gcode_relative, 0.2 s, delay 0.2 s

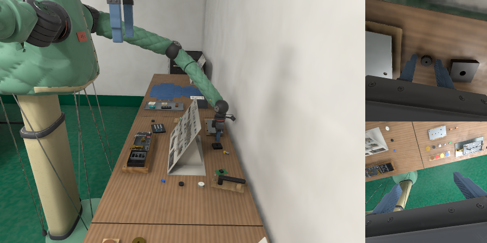R 469 -588 689, 0 0 -100, 0 -100 0, 110. L 849 140 19, -1 0 -100, -7 -100 0, 37. Base. Camera 603 -1183 745, 1 91 -42, 100 0 3

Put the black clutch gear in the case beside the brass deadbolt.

T2 G91 G1 X-0.2 Y0.6 Z0.4 A0.0 B0.0 C0.0 S0.5
